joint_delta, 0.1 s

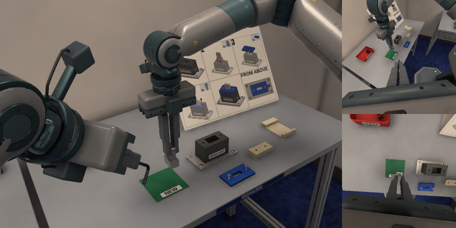R joints 117 31 -110 108 -70 78 94, 558 -129 115, 0 0 -100, -39 -92 0, 12. L joints 88 52 -46 133 -69 77 12, 437 106 284, 18 -68 -71, -97 -26 0, 4. Torso joints 606. Base. Camera 122 359 586, 57 -65 -49, -77 -64 -5

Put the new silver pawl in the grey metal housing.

R507544531506507547295488 L500499499500499500501496 B500500500
